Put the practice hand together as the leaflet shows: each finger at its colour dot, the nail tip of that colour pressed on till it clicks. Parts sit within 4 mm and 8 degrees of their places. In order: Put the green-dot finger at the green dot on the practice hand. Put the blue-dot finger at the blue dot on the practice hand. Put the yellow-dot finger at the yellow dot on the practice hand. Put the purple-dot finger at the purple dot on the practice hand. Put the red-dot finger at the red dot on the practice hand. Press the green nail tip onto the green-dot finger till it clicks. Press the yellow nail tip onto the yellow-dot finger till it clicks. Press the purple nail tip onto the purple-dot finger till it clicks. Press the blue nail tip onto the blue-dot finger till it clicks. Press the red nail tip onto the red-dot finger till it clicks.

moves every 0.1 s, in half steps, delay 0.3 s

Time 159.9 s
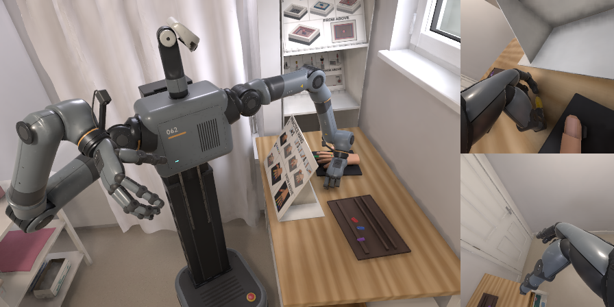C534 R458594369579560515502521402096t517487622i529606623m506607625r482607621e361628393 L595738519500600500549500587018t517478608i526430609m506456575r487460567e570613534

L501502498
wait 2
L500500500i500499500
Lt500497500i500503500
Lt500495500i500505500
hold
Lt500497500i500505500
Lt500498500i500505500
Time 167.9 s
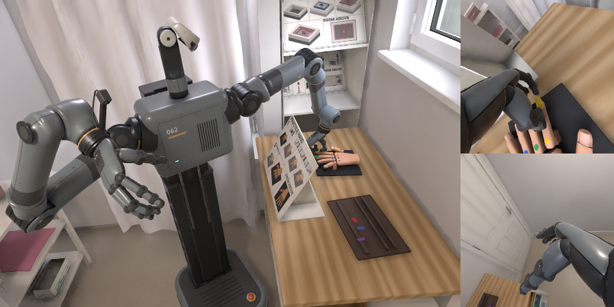C534 R458594369579560515502521402096t517487622i529606623m506607625r482607621e361628393 L589726569526596492596474491017t517477608i526432608m506456567r487458559e566599537

L485496506m500500502
L485502506
L492508504
L497512501
L500512500r500500501
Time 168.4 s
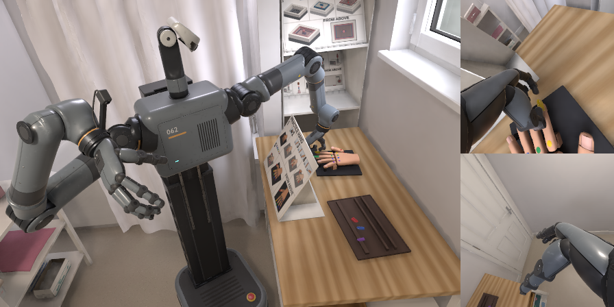C534 R458594369579560515502521402096t517487622i529606623m506607625r482607621e361628393 L587725570526596492596474491016t517476607i526431608m506456574r487460566e566597537

L500510500
L500510500t500501501
hold
L498508499t501501502
L496508501t501502503
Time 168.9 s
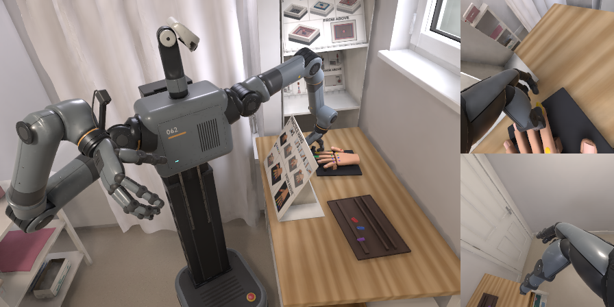C534 R458594369579559515502521402096t517487622i529606623m506607625r482607621e361628393 L586727570526596493596474491015t517476606i526431608m506456574r487460567e566599537

L498508499
hold
hold
L504510499t500502503
hold
